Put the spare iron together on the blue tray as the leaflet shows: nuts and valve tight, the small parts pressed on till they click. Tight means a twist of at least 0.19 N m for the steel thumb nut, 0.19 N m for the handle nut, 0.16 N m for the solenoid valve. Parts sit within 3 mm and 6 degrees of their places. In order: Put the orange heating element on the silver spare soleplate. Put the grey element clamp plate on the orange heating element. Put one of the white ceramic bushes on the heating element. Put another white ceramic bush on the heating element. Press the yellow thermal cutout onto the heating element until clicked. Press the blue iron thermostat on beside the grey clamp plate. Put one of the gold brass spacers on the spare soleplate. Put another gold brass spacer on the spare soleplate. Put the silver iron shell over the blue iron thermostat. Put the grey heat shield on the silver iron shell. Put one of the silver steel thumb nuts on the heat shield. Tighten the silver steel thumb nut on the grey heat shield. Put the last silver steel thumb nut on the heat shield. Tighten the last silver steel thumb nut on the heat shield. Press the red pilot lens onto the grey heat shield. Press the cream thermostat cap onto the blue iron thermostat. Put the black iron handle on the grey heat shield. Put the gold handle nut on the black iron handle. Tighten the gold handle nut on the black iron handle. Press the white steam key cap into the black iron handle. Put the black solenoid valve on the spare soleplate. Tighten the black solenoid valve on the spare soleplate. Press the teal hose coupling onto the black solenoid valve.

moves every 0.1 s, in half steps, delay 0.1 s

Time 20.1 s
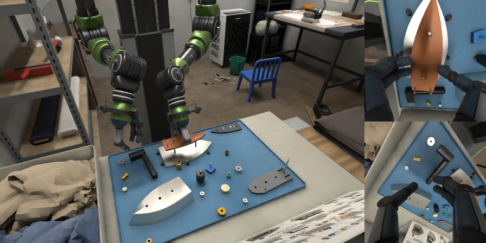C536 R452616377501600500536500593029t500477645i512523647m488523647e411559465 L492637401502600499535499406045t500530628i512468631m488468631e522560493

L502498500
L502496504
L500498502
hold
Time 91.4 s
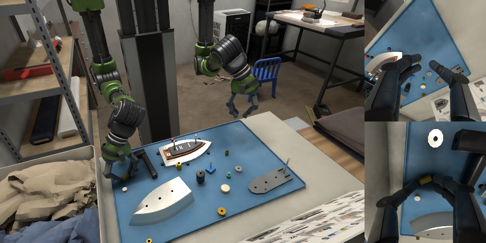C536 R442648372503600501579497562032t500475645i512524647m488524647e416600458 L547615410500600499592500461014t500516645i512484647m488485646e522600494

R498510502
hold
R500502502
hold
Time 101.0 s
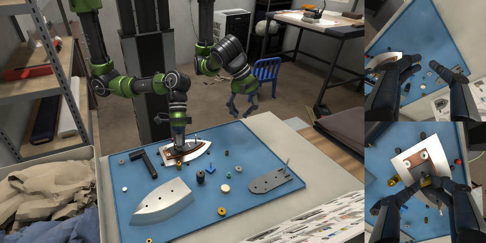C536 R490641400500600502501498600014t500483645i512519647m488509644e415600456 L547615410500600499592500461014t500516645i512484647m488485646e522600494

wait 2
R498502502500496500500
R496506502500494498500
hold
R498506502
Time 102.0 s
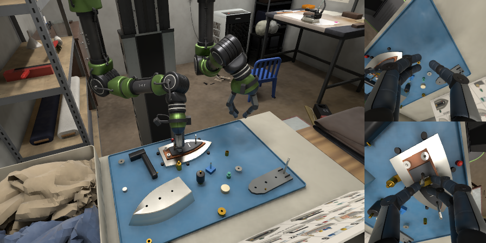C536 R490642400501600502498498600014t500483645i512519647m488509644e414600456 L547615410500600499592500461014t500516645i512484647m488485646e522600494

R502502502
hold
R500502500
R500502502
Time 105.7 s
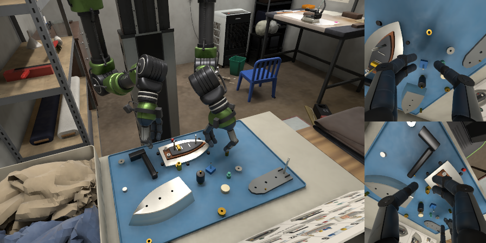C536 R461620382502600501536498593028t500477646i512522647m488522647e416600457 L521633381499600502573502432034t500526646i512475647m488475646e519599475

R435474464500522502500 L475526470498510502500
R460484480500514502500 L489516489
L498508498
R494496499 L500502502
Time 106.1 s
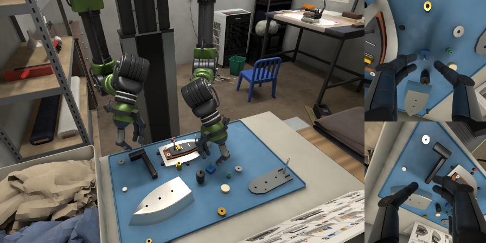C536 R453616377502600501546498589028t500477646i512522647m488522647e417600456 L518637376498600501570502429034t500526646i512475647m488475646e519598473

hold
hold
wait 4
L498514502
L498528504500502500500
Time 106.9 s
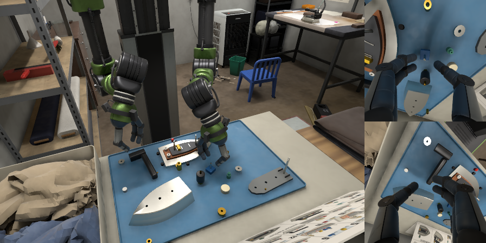C536 R452616377501600501546499589028t500477646i512522647m488522647e417600456 L518637376498600501570502429034t500526646i512475647m488475646e519598473

L498542504
L498544502
L498542500
L498538500
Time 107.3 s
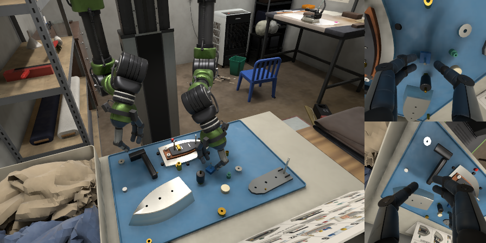C536 R452616377501600501546499589028t500477646i512522647m488522647e417600456 L517645376498600501570502428034t500526646i512475647m488475646e519598474

L498528502
L500518502
L500510502
hold
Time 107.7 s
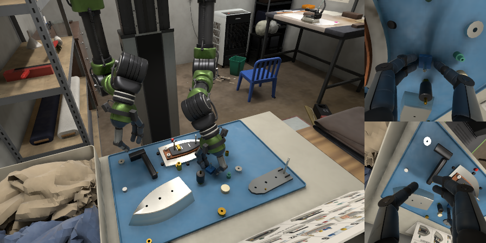C536 R452616377501600501546499589028t500477646i512522647m488522647e417600456 L517649376498600501570502428033t500526645i512475647m488475646e519598474

hold
Lt500496500i500505500m500504500
Lt500495500i500506500
Lm500505500
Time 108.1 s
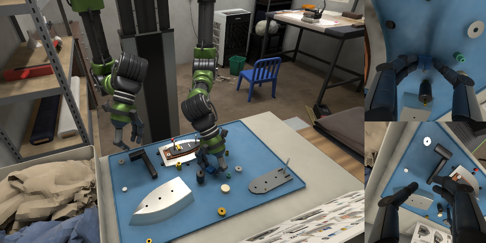C536 R452616377501600501546499589028t500477646i512522647m488522647e417600456 L517649376498600501570502428028t500524646i512479647m488478646e519598474

Lt500495500i500505500m500505500
Lt500495500m500505500
Lt500494500
Lt500495498i500504498m500502499
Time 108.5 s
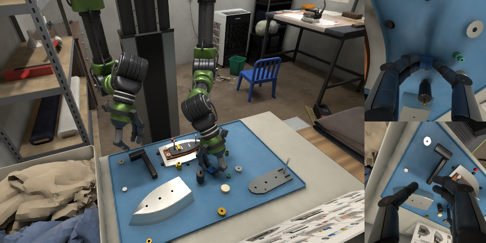C536 R452616377501600501546499589028t500477646i512522647m488522647e417600456 L517649376498600500570501428024t500523646i512482647m488482647e519598474

Lt500490496i500507497m500505498
Lt500486494i500510496m500508497
hold
Li500510497m500509497
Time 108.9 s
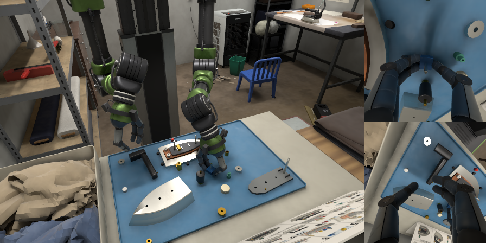C536 R452616377501600501546499589028t500477646i512522647m488522647e417600456 L517649376498600501570502428021t500521645i512483646m488482646e519598474

Lt500488496
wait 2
L497484506
L493466511500502500500
L479446528500512500500
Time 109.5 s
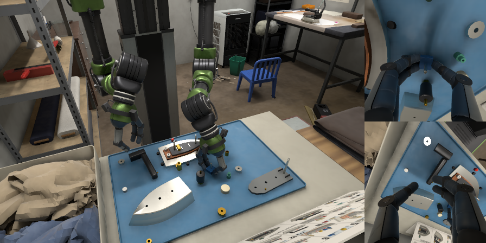C536 R452616377501600501546499589028t500477646i512522647m488522647e417600456 L516646377498600501569502428021t500520645i512483647m488482646e519598475

L461436549500522500500
L443438569502532502500
L432448582502536502500
L425460590502538502500
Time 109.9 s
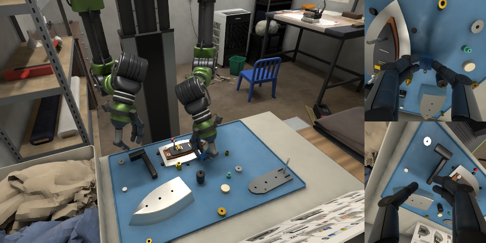C536 R452616377501600501546499589028t500477646i512522647m488522647e417600456 L506636389498600502555503416021t500520645i512483647m488482646e519600483

L425474590502538500500
L439502575502534500500
L455530552502526502500
L475538528502516502500
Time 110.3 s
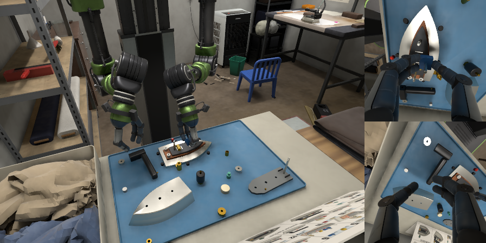C536 R452616377501600501546499589028t500477646i512522647m488522647e417600456 L496637401498600503538503407021t500520645i512483647m488482646e522600493

L489530513
L498516504
hold
hold
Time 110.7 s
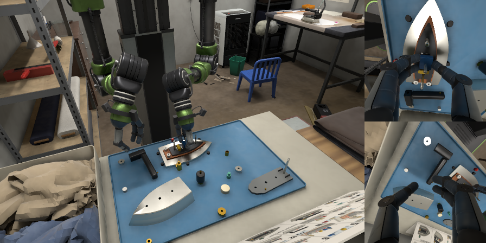C536 R452616377501600501546499589028t500477646i512522647m488522647e417600456 L495640402498600503536504407021t500520645i512483647m488482646e523600495

hold
L500498502
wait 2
L494504501498498500500
L490510501
L490510501498498502500
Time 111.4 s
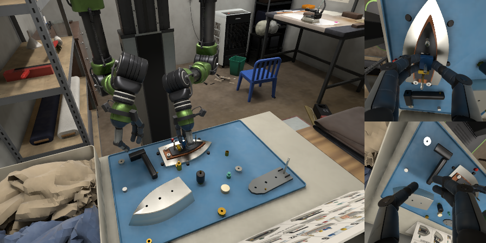C536 R452616377501600501546499589028t500477646i512522647m488522647e417600456 L495641402498600503537503407021t500520645i512483647m488482646e523600495

L494504501
hold
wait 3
Lt500489497i500511496m500510496
hold
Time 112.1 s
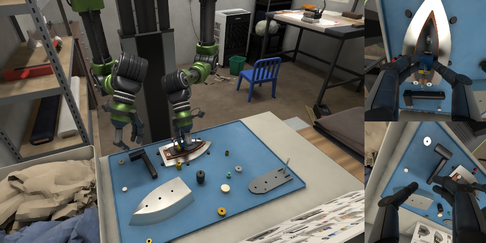C536 R452616377501600501546499589028t500477646i512522647m488522647e417600456 L494642401497600502537503407021t500520645i512483647m488482646e523600495

hold
L502500502500500498500
L502500502500500496500
L502502502
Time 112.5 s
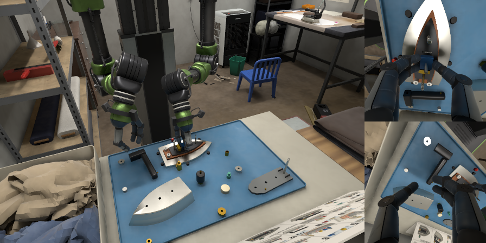C536 R452616377501600501546499589028t500477646i512522647m488522647e417600456 L494642402498600502537503407021t500521645i512483646m488483646e523600495

L500502502
L500506502
L500508502
L500510502
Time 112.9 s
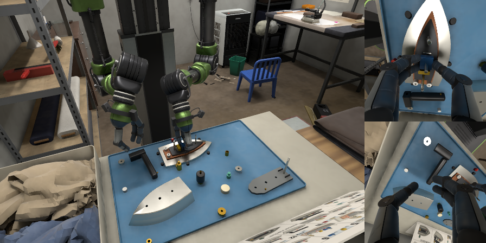C536 R452616377501600501546499589028t500477646i512522647m488522647e417600456 L494642402499600502537503407021t500521645i512483646m488483645e523600495

L500510502
hold
hold
L500502502
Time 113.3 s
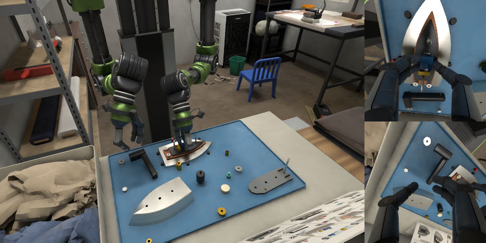C536 R452616377501600500546499589028t500477646i512522647m488522647e417600456 L494642401499600502537502407021t500521645i512483646m488483645e523600495

L500496504
L502492504
L504488504498502500500
L504490504
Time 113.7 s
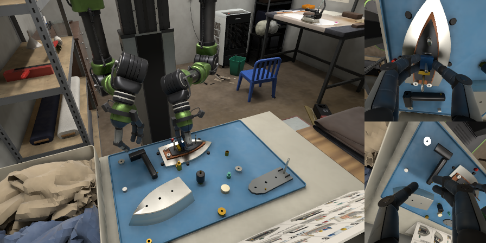C536 R452616377501600501546499589028t500477646i512522647m488522647e417600456 L494641402499600502537503407021t500521645i512483646m488483645e523600495

L502492504
hold
hold
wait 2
L500502502498500502500
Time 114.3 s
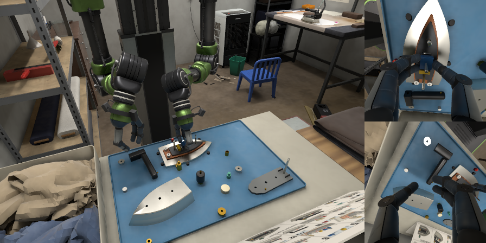C536 R452616377501600501546499589028t500477646i512522647m488522647e417600456 L495641402499600501536502407021t500521645i512483646m488483645e523600496

L500506504496500504500
L500506504
L500506504m500509497
hold
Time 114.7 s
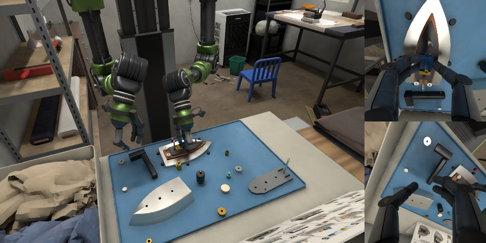C536 R452616377501600501546499589028t500477646i512522647m488522647e417600456 L494642402497600499536501407021t500521645i512483646m488483645e524600497

L498502502
L500500502
L500500502
hold
L500502502
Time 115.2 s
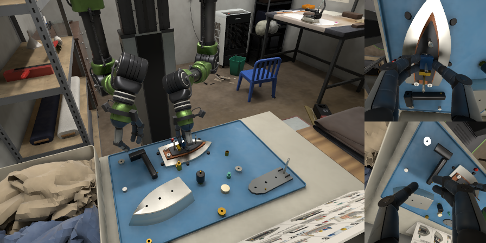C536 R452616377501600501546499589028t500477646i512522647m488522647e417600456 L494642402497600499536501407021t500521645i512483646m488483645e524600498

hold
L500502502
L500502502
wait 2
L500504502
L500506502
